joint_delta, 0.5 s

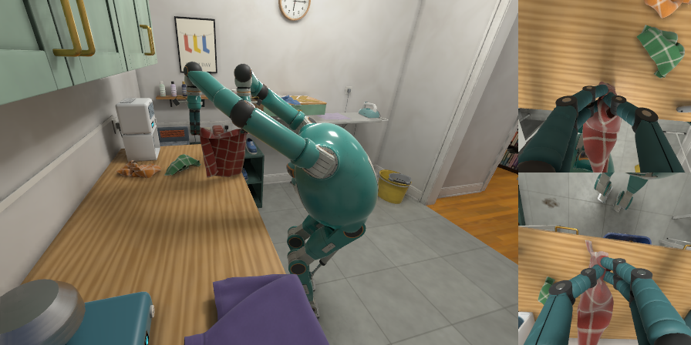R joints 147 39 -68 85 124 -106 -35, 393 41 1138, -3 4 -100, -52 85 5, 0, tips 0 -9 146, 12 2 147, -12 3 148. L joints 146 39 -84 45 -73 113 -31, 597 108 1141, 4 8 -100, 35 -94 -6, 0, tips 0 6 146, 12 -3 147, -12 -5 147. Torso joints 375. Base. Camera 236 1059 1433, 7 -89 -44, -99 -10 3

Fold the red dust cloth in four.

R554430510406533513579500t500521488i500483491m500483491 L553595440573537517479500t500480489i500517491m500515492 B500500500
